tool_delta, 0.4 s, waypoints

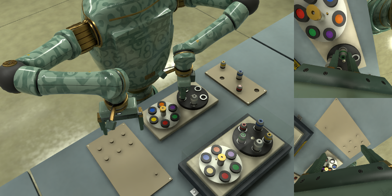R -138 722 524, 0 100 0, -99 0 -11, 108. L 80 844 777, -1 100 1, 1 -1 100, 25. Camera 1764, -6 74 67, 100 8 0

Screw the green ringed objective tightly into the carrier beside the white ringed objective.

R500500500 L500500499500500498515
